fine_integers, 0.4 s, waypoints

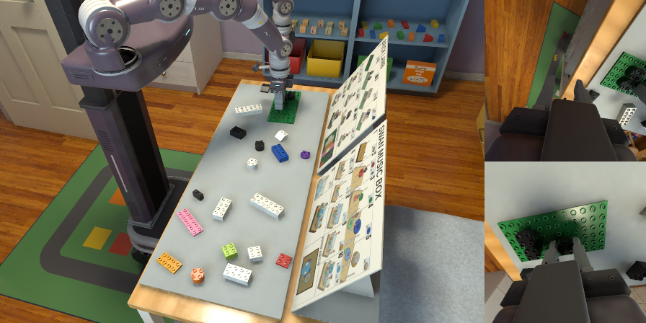R 425 162 38, 1 0 -100, 3 -100 1, 31. L 388 379 86, 0 0 -100, 22 -98 0, 39. Base. Camera 657 -958 873, -24 67 -70, 96 27 -6
42538,16237,3825,31362,536,208,3060,38783,37904,8591,-31198,-3472,48,3949,0,0,0

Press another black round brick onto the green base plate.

42491,16256,3029,31372,676,215,2044,38950,37994,8488,-31207,-3473,75,3949,-5,-68,8
